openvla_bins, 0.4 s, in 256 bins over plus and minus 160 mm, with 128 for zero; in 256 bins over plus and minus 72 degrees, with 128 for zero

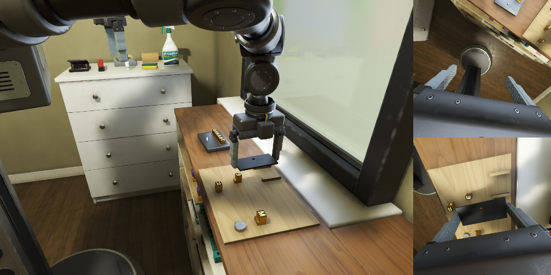R 123 54 626, 2 89 45, 96 -15 24, 103. L -247 -232 690, 1 89 45, 50 39 -78, 110. Camera 424, -2 -89 -45

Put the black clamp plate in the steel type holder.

101 100 182 128 80 104 216 128 128 128 128 128 128 255
